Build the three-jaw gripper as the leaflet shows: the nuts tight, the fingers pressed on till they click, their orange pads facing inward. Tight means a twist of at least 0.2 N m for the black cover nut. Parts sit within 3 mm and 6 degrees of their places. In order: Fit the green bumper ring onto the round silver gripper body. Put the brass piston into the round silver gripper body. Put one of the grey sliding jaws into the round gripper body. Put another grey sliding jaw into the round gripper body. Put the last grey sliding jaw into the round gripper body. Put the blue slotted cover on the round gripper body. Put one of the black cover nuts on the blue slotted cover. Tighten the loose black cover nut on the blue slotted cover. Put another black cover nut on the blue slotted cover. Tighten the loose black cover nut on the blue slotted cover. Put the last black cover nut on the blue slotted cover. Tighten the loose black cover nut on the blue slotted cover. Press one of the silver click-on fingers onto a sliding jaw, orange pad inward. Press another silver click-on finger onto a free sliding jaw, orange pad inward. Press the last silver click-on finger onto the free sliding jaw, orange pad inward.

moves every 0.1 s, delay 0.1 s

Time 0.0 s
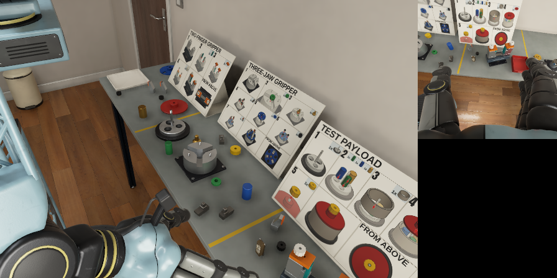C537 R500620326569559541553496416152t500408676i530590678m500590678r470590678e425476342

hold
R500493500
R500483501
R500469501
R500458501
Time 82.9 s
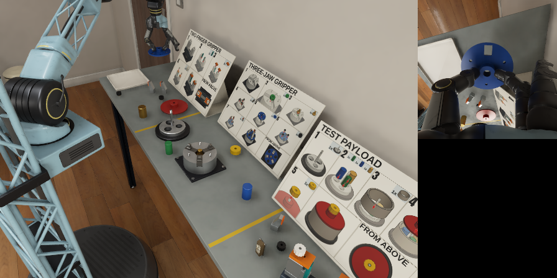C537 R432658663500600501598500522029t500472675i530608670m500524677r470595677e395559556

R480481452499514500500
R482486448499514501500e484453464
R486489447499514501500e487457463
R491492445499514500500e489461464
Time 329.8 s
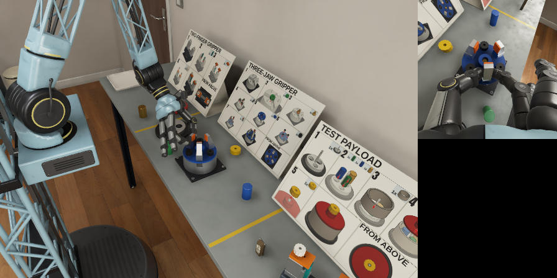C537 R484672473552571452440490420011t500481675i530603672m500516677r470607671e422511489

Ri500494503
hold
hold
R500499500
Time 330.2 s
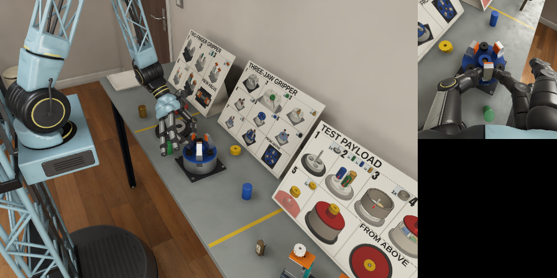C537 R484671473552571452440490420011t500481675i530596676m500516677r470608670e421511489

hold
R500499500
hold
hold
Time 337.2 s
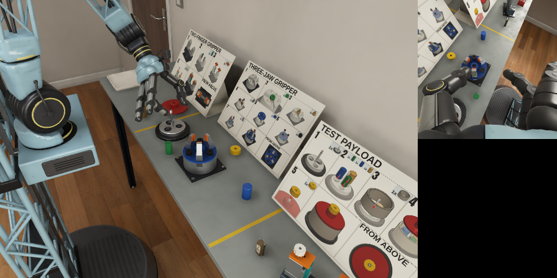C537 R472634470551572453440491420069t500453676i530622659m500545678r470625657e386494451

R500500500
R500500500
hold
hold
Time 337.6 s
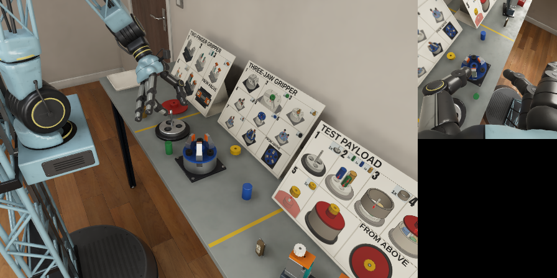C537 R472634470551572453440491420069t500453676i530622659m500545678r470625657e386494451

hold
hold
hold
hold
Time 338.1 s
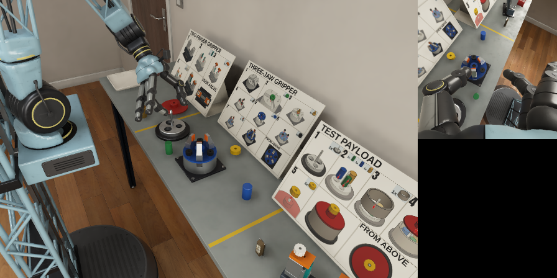C537 R472634470551572453440491420069t500453676i530622659m500545678r470625657e386494451

done
